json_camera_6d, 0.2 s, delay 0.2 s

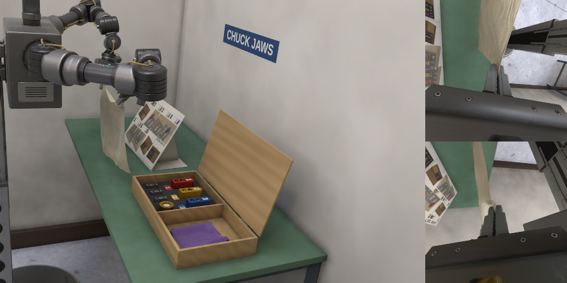R -370 -160 1742, -60 46 66, -66 18 -73, 2. L -503 -249 1988, -22 98 2, -85 -18 -50, 2. Base. Camera 880, 12 -93 -35
{"right": {"position": [-0.370, -0.160, 1.742], "rotation": [0.451, 0.871, -0.192, -0.659, 0.180, -0.731], "gripper": 0.002}, "left": {"position": [-0.503, -0.249, 1.988], "rotation": [0.487, 0.125, -0.865, -0.846, -0.180, -0.502], "gripper": 0.002}, "base": [0.000, 0.000, 0.000]}

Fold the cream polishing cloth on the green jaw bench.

{"right": {"position": [-0.405, -0.160, 1.725], "rotation": [0.508, 0.861, -0.021, -0.459, 0.249, -0.853], "gripper": 0.000}, "left": {"position": [-0.542, -0.250, 1.968], "rotation": [0.531, 0.157, -0.833, -0.731, -0.412, -0.544], "gripper": 0.000}, "base": [0.000, 0.000, 0.000]}
